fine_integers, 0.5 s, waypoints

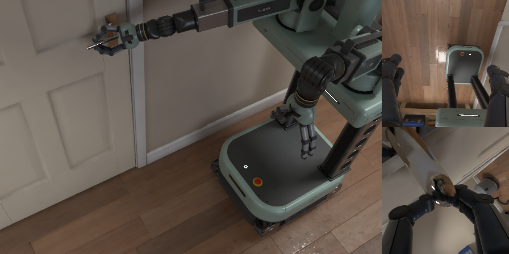R 748 -396 1019, 84 -43 -32, -3 56 -83, 5, tips 0 -14 145, 12 4 145, -12 11 146. L 465 274 1117, 0 0 -100, 0 -100 0, 126, tips 0 75 145, 12 -74 147, -12 -74 147. Camera 1131 699 2091, -36 -48 -80, -85 52 7
74801,-39565,101945,-5948,19476,-10201,481,0,-1441,14503,1151,414,14498,-1152,1086,14640,46472,27418,111689,-31394,-4,-39,12610,0,7515,14544,1152,-7410,14652,-1151,-7410,14652

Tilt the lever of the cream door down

74204,-39621,99287,-8192,22491,-9646,0,0,1538,12768,1152,-1345,13527,-1152,-1514,13233,46471,27415,111682,-31394,-4,-39,12610,0,7516,14544,1152,-7410,14652,-1151,-7410,14652
